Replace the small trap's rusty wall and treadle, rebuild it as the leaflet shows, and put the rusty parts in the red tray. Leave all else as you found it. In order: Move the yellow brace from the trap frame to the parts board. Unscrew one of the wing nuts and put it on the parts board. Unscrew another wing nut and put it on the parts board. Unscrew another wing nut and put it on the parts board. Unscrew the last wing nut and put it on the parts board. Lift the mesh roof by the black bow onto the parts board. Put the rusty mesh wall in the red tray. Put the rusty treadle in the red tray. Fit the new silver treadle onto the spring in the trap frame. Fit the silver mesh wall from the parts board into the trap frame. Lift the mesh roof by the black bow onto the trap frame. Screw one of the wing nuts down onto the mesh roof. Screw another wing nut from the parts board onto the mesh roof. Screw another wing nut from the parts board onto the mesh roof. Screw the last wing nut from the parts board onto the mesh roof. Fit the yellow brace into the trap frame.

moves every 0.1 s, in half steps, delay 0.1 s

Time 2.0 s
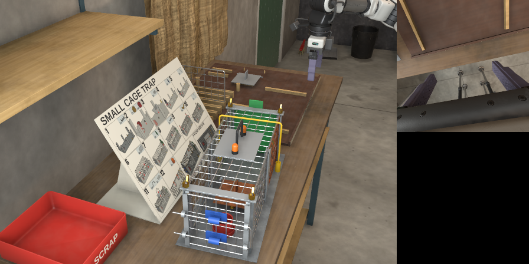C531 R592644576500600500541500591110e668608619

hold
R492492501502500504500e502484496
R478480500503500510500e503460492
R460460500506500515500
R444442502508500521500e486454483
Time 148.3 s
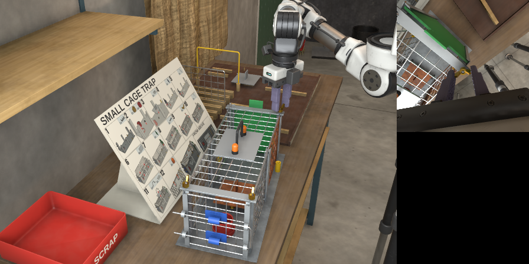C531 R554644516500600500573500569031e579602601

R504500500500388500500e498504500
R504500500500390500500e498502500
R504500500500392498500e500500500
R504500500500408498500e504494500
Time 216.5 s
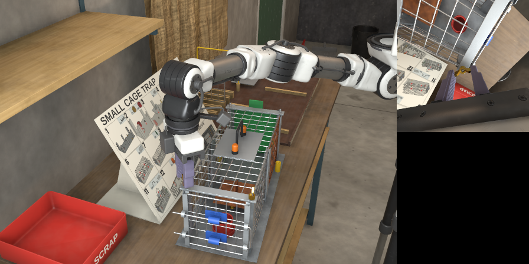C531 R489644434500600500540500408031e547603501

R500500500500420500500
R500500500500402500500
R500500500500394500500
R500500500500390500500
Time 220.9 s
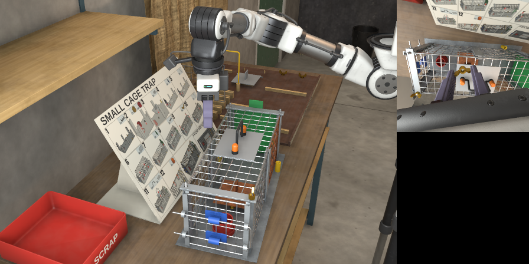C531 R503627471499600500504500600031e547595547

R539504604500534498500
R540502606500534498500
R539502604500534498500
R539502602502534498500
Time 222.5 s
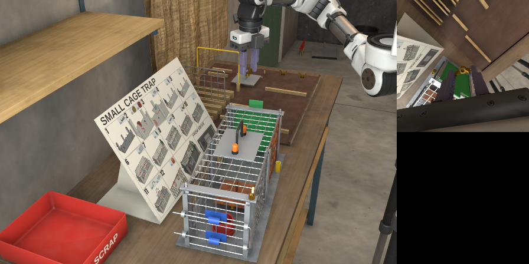C531 R536631554499600500584501554031e602597611

R541532596500526500500
R543528596502526500500e600506515
R543526596502528500500e603488503
R541530596500528500500
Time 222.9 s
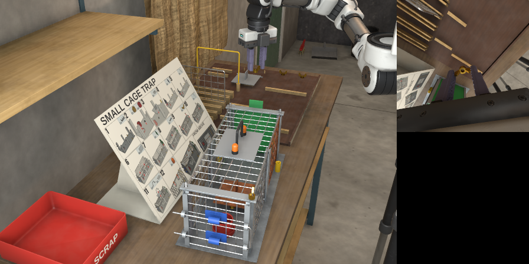C531 R545638574500600500593501537031e621601616

R539530596500526500500
R539532596500526500500
R539530596502526500500e566518499
R541532596502526500500
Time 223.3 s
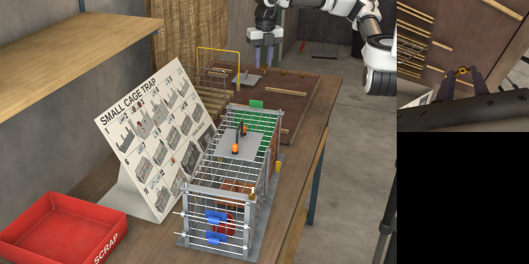C531 R553644593500600500598500519031e639603617

R541532596500526500500
R541532596500526500500
R541530596500526500500
R540530594502526500500
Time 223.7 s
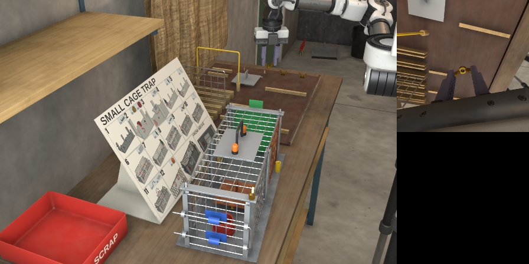C531 R562650613499600499600501500031e651608616

R538530594502528500500
R539530596502528500500
R539532596500528500500
R538538592500528500500
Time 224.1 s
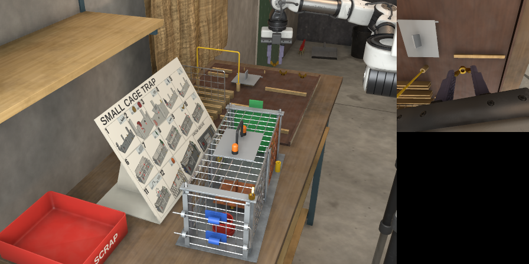C531 R570657632500600500598500481031e658612615

R536548587502524500500
R533558579502520500500
R527568561500516500500
R521570544500512500500
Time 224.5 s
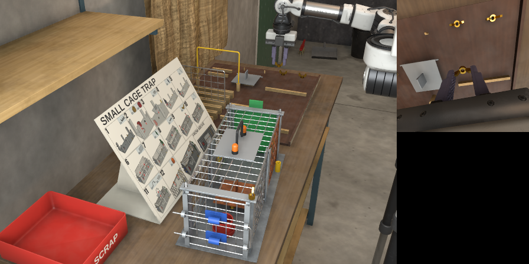C531 R578666650500600500593500464031e660617615

R513558525
R505542510502502500500
R500524500
hold
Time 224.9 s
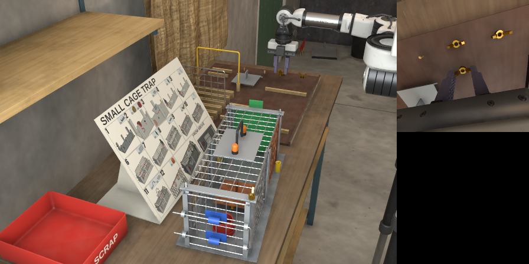C531 R581678657500600500591500459031e661623615

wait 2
R500500500
R500502500
R500504502
R500504502
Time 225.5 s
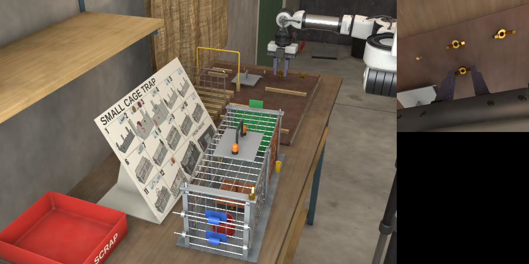C531 R581679656500600500591500459031e661624615

R500506500
hold
R498506500
R498504500
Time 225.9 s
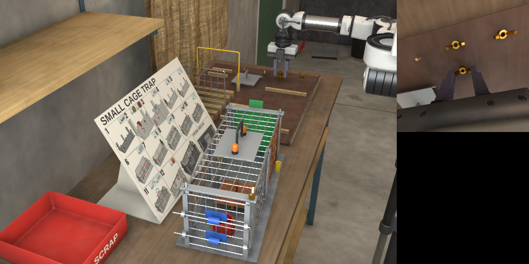C531 R581681656500600500591500459031e661624615

R498506500
R500504500
R500504500
R500504500
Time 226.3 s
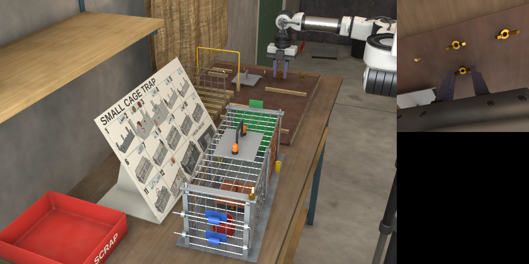C531 R580682657500600500591500459031e661625615

R500506500
R500508500
R500500500
hold
hold
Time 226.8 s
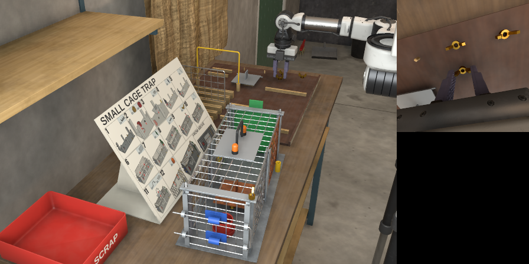C531 R580682657500600500591500459031e661625615

hold
hold
hold
R498500500500500500515
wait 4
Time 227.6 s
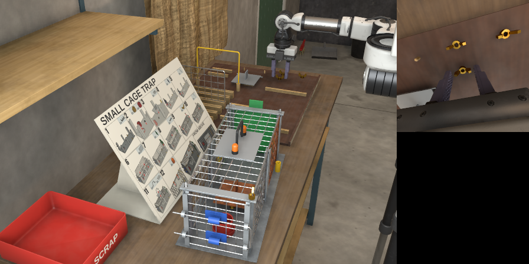C531 R580682657500600500591500459046e661625615

hold
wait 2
R502478500
R502454496
R498428482500502500500
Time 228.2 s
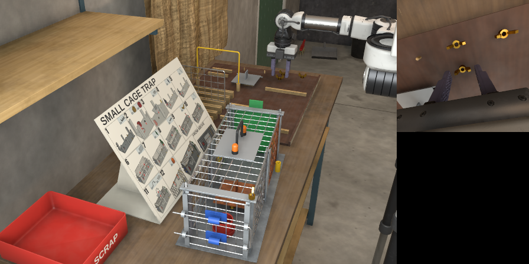C531 R580679657500600500591500459046e661624615

R490416465500504500500
R486422441500512500500
R483440419500518500500
R482454405498522500500
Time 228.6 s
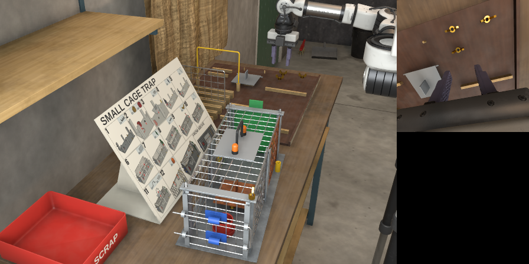C531 R578664648499600501589501454046e661616614

R483458401498522500500
R481460399498520498500
R477460400500520498500
R475462400500520500500
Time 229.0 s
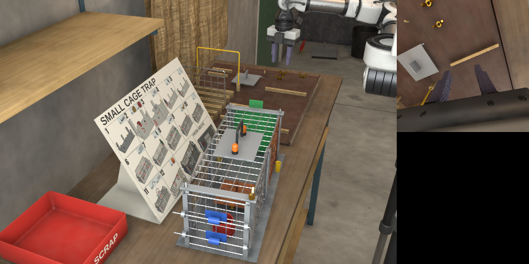C531 R574655628500600500581500442046e663609612

R477464400498520500500
R479462400498520500500
R477462400498520500500
R477460398498520500500
